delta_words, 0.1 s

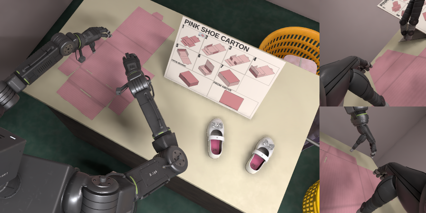R -128 1169 614, -10 94 32, -28 -34 90, 81, tips 13 -10 103, 18 89 104, 3 90 105, -11 90 102, -24 88 86. L -248 1170 738, 24 95 22, -70 32 -64, 81, tips 13 10 103, 18 -89 104, 3 -90 105, -11 -90 102, -24 -88 86. Base. Camera 1281, 0 93 36, 100 0 0

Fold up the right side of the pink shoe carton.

R down 27t500500500i500500500m500500500r500500500l500500500 L left 1 down 27t500500500m500500500 B500500500
